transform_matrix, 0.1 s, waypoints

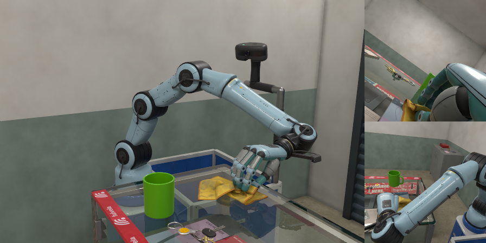R 174 687 932, 64 7 -77, 76 8 64, 11, tips 18 42 147, 25 71 150, 4 71 149, -15 71 145, -33 74 131. Camera 804 1464 1370, -46 -85 -25, -88 48 0
matrix: -0.109 0.761 0.640 0.174 0.994 0.083 0.072 0.687 0.002 0.644 -0.765 0.932; gripper: 0.011; thumb: 0.018 0.042 0.147; index: 0.025 0.071 0.150; middle: 0.004 0.071 0.149; ring: -0.015 0.071 0.145; little: -0.033 0.074 0.131

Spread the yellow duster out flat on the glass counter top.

matrix: -0.108 0.762 0.639 0.175 0.994 0.078 0.075 0.688 0.008 0.643 -0.766 0.933; gripper: 0.017; thumb: 0.018 0.037 0.148; index: 0.025 0.073 0.149; middle: 0.005 0.074 0.149; ring: -0.015 0.073 0.145; little: -0.033 0.075 0.130
